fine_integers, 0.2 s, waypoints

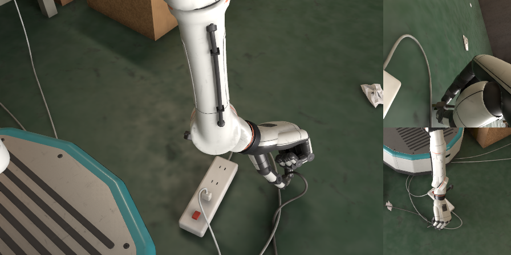R 630 -226 36, 2 -49 -87, 100 0 3, 1, tips 21 50 176, 22 83 178, 9 62 105, -14 57 94, -30 56 85. Camera 135 -360 774, 49 41 -77, 63 -77 -1
62965,-22584,3615,19303,19127,-4826,144,2136,4955,17621,2247,8283,17840,908,6174,10542,-1415,5729,9398,-3001,5560,8477

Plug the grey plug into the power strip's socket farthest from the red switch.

62970,-22577,3606,19300,19130,-4831,0,2237,6025,17324,2402,7253,17432,908,6072,10045,-1414,5729,8982,-2955,5561,8068
